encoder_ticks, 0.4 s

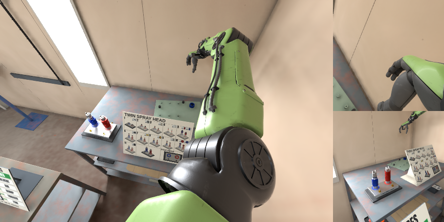R joints -62 110 41 24 140, 442 -770 1222, 9 -6 -99, 80 -58 10, 63, tips 15 8 124, 24 86 125, 6 86 125, -10 40 66. Torso joints 941. Base. Head -52 50. Camera 96 -62 1691, 40 -51 -77, -79 -61 0
1343,3299,2511,2324,3640,63,15,8,124,24,86,125,6,86,125,-10,40,66,941,0,0,2048,1456,2617

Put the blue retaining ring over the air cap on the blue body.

1341,3303,2511,2323,3644,63,15,8,124,24,86,125,6,86,125,-10,40,65,941,0,0,1997,1456,2617
